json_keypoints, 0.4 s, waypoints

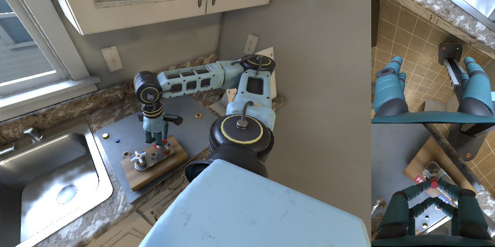R 322 -312 135, 0 0 -100, -29 96 0, 12, tips 19 -12 129, 19 16 131, -19 6 127, -19 -5 127. L 350 321 329, 0 0 -100, 0 -100 0, 112, tips 19 66 131, 19 -66 131, -19 -66 131, -19 66 131. Base. Head -63 47. Camera 88 -71 565, 31 -61 -73, -89 -45 0
{"right": {"points": [321.6, -312.6, 254.7, 326.3, -327.5, 134.7, 317.3, -297.3, 134.7], "thumb": [18.6, -11.7, 128.9], "index": [18.6, 16.0, 131.5], "middle": [-18.6, 5.7, 127.4], "ring": [-18.6, -5.4, 127.3]}, "left": {"points": [350.1, 321.2, 449.4, 349.9, 255.2, 329.5, 349.9, 386.9, 329.4], "thumb": [18.6, 66.1, 131.0], "index": [18.6, -66.1, 131.0], "middle": [-18.6, -66.2, 131.0], "ring": [-18.6, 66.1, 131.0]}, "base": [0.0, 0.0, 0.000], "head": [-1.099, 0.821]}

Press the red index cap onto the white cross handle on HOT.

{"right": {"points": [321.7, -312.8, 251.3, 324.9, -322.3, 131.3, 319.2, -303.2, 131.3], "thumb": [18.6, 3.1, 122.0], "index": [18.6, -10.5, 118.4], "middle": [-18.6, -9.8, 118.7], "ring": [-18.6, 9.6, 118.7]}, "base": [0.1, 0.0, 0.001]}
